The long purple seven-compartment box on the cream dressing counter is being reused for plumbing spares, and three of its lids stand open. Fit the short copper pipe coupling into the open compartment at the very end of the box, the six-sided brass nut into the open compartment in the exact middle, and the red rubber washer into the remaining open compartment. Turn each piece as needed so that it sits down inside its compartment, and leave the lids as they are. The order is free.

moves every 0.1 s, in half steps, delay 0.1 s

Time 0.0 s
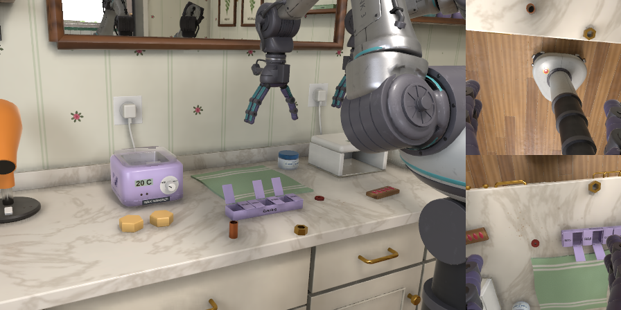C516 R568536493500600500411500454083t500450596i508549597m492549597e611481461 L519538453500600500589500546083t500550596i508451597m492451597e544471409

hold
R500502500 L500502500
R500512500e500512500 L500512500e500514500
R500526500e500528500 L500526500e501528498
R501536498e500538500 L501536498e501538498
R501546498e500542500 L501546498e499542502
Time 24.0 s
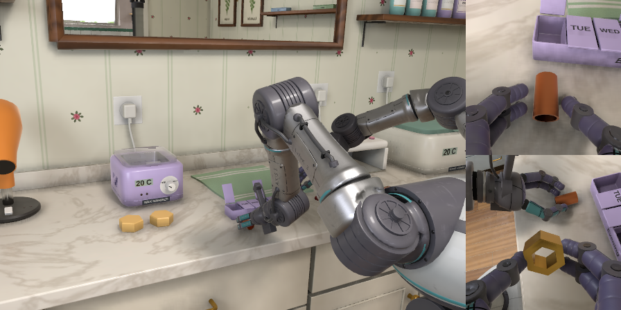C516 R539583483435568467465512593020t500484595i508517596m492515597e611532471 L511603477464564567589502546029t500521596i508481597m492481597e525525422

L497496510444500469500
L500494513445502467500e599530544
L503492513445500467500e535546536
L497498501458498481500e498534521
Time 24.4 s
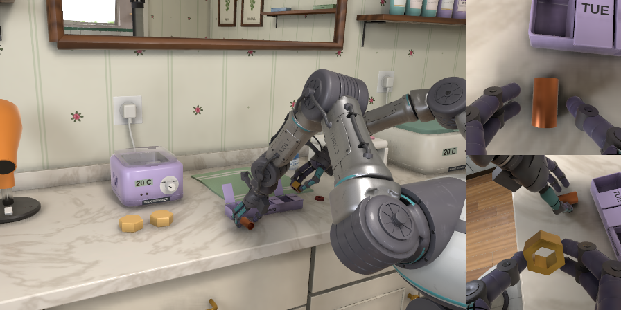C516 R539583483435568467465512593020t500484595i508517596m492515597e611532471 L511602479483592534589500545033t500522596i508478597m492479597e543530430

L497500496481500493500
hold
hold
L501506503500498500500
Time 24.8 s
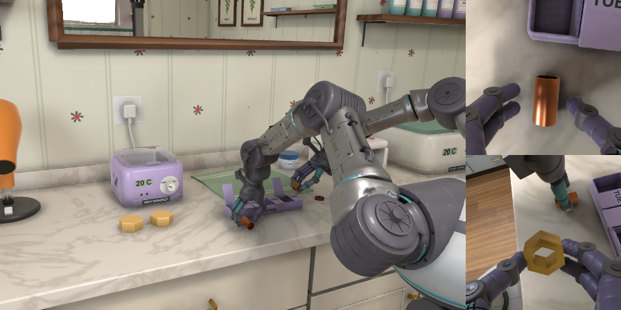C516 R539583483435568467465512593020t500484595i508517596m492515597e611532471 L510602479488597521589501546033t500522596i508478597m492479597e542531431

L500508504500494500500
L501506503
hold
hold
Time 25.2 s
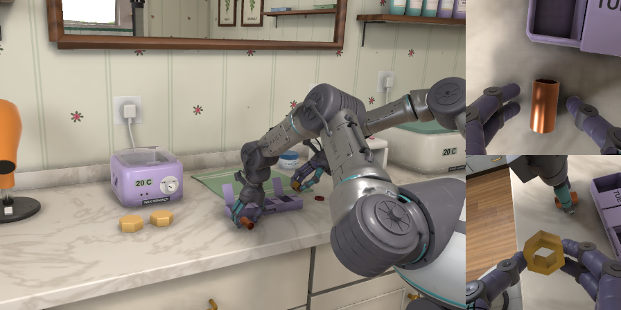C516 R539583483435568467465512593020t500484595i508517596m492515597e611532471 L510604480488597521588501548033t500522596i508478597m492479597e542533431

hold
Lt500496500i500504500m500504500
Lt500494500i500505500m500506500e488496496
Li500506500
Lt500494500i500506500m500506500
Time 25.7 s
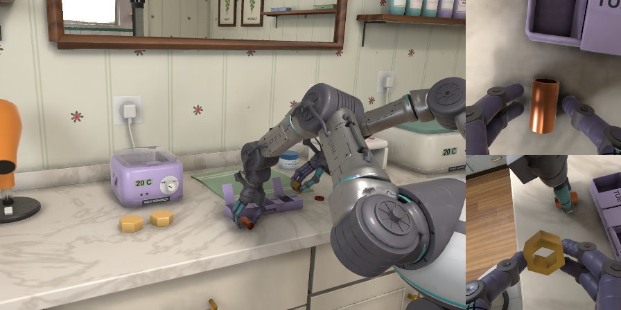C516 R539583483435568467465512593020t500484595i508517596m492515597e611532471 L510604479488597521588500548024t500518596i508482597m492483597e541532431

Lt500494500i500506500m500506500
Lt500494500i500506500m500506500
Lt500498500i500506500m500506500
Lt500496498i500503499m500503499
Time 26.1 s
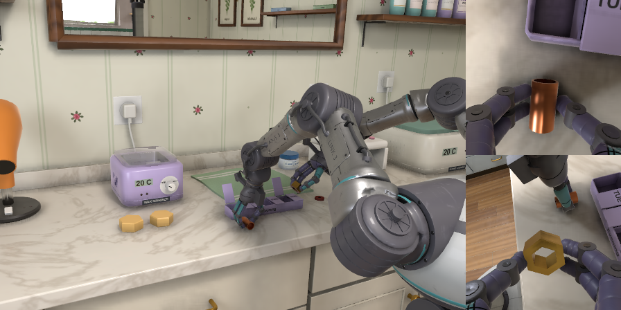C516 R539583483435568467465512593020t500484595i508517596m492515597e611532471 L510604479488597521588500548016t500514597i508487598m492487598e541532431

Lt500491496i500506497m500506497
Lt500490496
Li500506498m500507498
Rt500509497i500491498m500493498 Lm500507498
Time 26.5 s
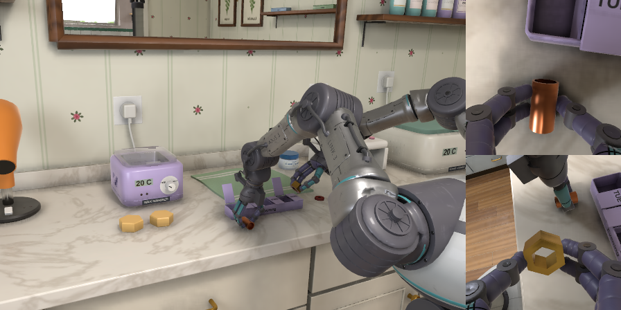C516 R539583483435568467465512593020t500484595i508517596m492515597e611532471 L510604479488597521588500548015t500513596i508488597m492487597e541532431

hold
hold
L499494497
L499488497
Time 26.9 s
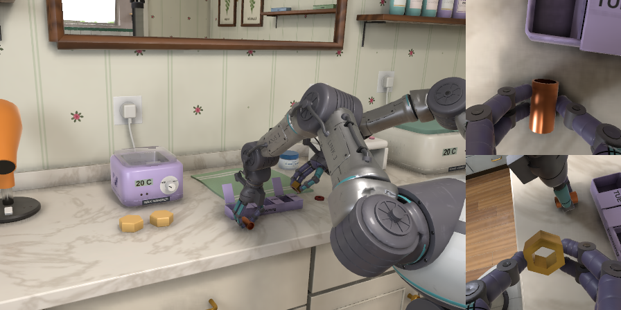C516 R539583483435568467465512593020t500484595i508517597m492515597e611532471 L510603479488597521588500548015t500513596i508487597m492488597e541532431

L498480499e491486491
L499472502e487482486
L499464506501502498500e487484486
L494460515501504498500e485490490
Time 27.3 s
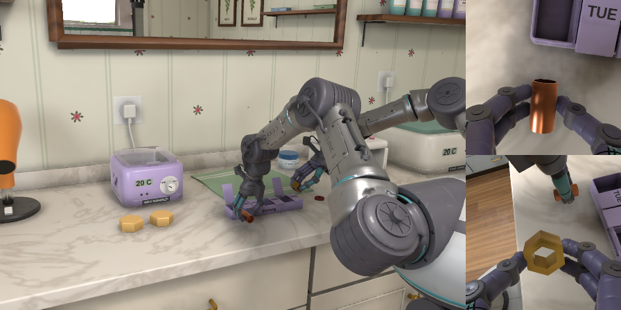C516 R539583483435568467465512593020t500484595i508517597m492515597e611532471 L510598480488597521588500548015t500513596i508487597m492487597e539529428

L484470535503504499500e475514505
L476486551503504499500e468542519
L474498550
L478502543501502498500
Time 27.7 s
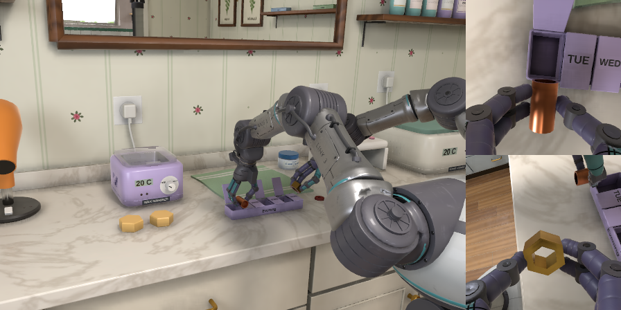C516 R539583483435568467465512593020t500484595i508517597m492515597e612532471 L505594489490597523589499545015t500513596i508487597m492488597e533536431

L485504533
L490508524502502501500
L495506513
hold
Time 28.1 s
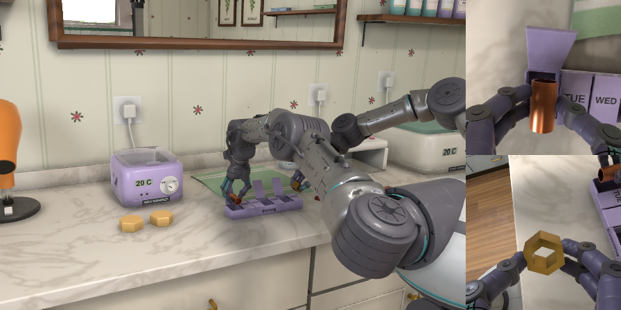C516 R539583483435568467465512593020t500484595i508517597m492515597e612532471 L503595495490597524590498544015t500513596i508487597m492488597e529545434

hold
hold
L499506497502500501500
L499512497
L499510497502500501500
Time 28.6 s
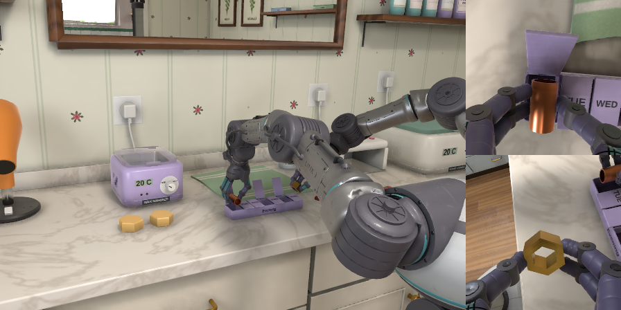C516 R539583483435568467465512593020t500484595i508517597m492515597e612532471 L503596494490596524590498544015t500513596i508487597m492488597e529545434

L501506498
hold
L500500500
hold
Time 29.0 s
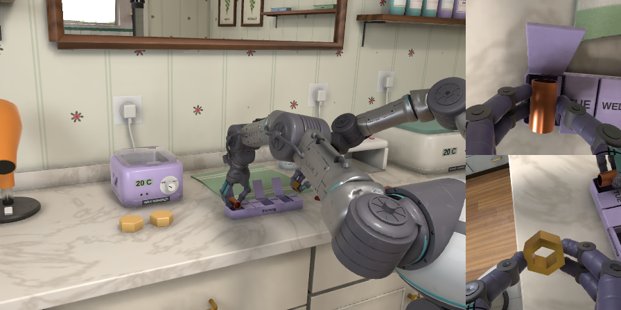C516 R539583483435568467465512593020t500484595i508517597m492515597e612532471 L503597494489596525590498544015t500513596i508487597m492488597e530544434

hold
L501502498
L502506496
hold
hold
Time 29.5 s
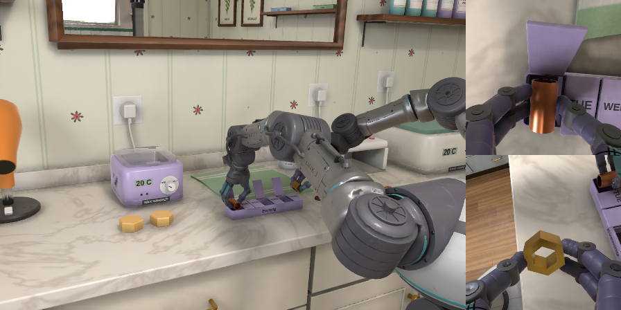C516 R539583483435568467465512593020t500484595i508517597m492515597e612532471 L503598494489596525590498544014t500513596i508487597m492488597e530544434

hold
L502502501
L501504503
hold
hold
